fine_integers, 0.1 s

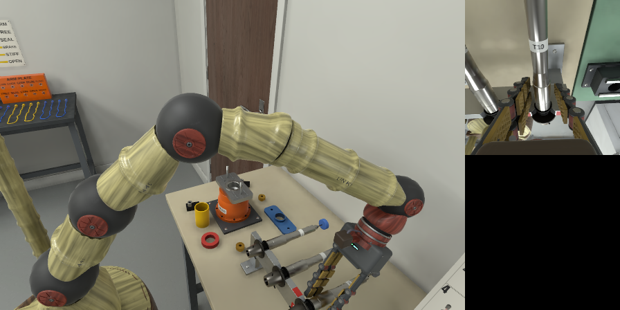R 495 -325 934, -46 6 -89, -13 -99 0, 39. Camera 130 -501 1506, 47 72 -51, 84 -54 2
49481,-32515,93354,-30167,1906,7449,3920

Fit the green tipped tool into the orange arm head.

49412,-32481,93388,-30163,1904,7456,4962
